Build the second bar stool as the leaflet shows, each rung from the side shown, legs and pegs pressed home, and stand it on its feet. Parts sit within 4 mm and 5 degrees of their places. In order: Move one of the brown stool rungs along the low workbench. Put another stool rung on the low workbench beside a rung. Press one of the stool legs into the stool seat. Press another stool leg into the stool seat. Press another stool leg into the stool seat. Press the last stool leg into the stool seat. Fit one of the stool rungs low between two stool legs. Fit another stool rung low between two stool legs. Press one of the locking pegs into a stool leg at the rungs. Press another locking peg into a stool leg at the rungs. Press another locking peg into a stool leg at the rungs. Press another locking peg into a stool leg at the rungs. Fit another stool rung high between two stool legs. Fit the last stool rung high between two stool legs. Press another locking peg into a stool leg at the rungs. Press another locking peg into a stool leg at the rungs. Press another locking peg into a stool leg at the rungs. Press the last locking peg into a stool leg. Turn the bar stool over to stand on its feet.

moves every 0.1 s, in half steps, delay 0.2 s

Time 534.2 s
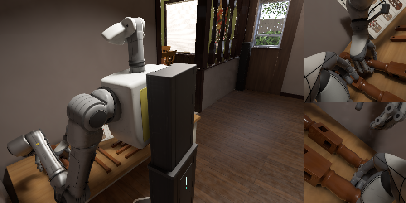C523 R347698482500600500432500427035t514521634i525573635m507572635r488575632e447628515 L342669447499600500525500403059t512487634i525412635m506412635r489411631e413655383

Rt502524495i499490497m500496498r500496499
Rt503532491i498484495m499493497r500495499
Rt503530491m499492497
Rt503530491i498484495m499491497
Rt502529491r501494498
Rt502529491m500491497
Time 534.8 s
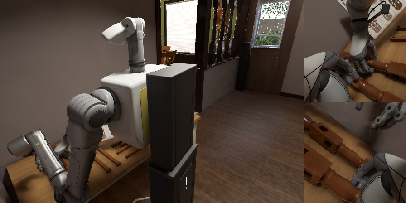C523 R347698482500600500432500427031t514525634i524572635m506572635r489574631e447628515 L342669447499600500525500403059t512487634i525412635m506412635r489411631e413655383

Rt502529491
Rt502529491r500495499
Rt502529491
Rt502529491
Rt502529491
Rt502529491
Rt502529491
Rt501529491
Rt501529491
Rt501529491
Rt501529491
Rt501529491
R504486499t501529491
R505472497t501529491
R507452495t501529491
R510432493t501529491
R519418492497502500500t501529491
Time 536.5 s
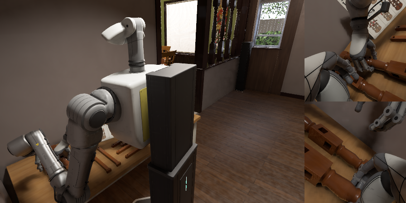C523 R348693481500600500432500427031t514525634i524572635m506572635r489574631e448628517 L342669447500600500525500403059t512487634i525412635m506412635r489411631e413655383

R532414487493506497500t501530491
R548422486489508498500t500529491
R567434487482512498500t500530491e553516548
R577444488478514496500t500530491e564514556
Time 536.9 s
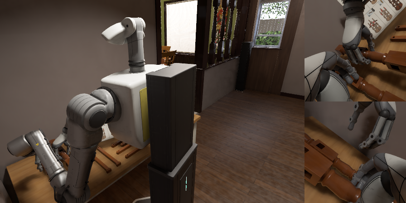C523 R354677479500600496429497430031t514525634i524572635m506572635r489574631e454630523 L342669447500600500525500403059t512487634i525412635m506412635r489411631e413655383

R581448487475514496500t500530491e565520544
R577448488475514496500t500530491
R574450494473516497500t500530491
R566452500472516495500t500530491
